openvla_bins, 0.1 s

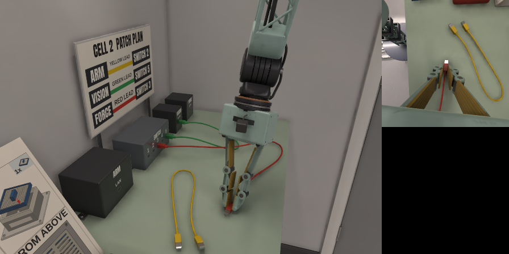R 108 186 764, -17 97 17, -85 -23 48, 14. Base. Camera 525, 0 -90 -43

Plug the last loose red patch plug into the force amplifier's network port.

128 121 125 128 128 128 18 128 128 128
